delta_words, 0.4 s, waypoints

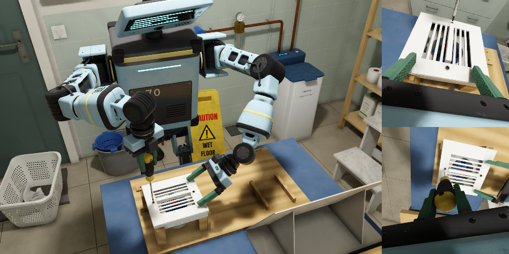R -155 692 771, 0 100 1, 74 -1 67, 32. L -14 857 815, -81 53 -26, -30 0 95, 110. Base. Camera 988, -2 59 81, 100 3 0

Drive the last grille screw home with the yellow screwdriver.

R down 1 ccw 6 close 32 L down 7 away 1 tipright 1 B500500500
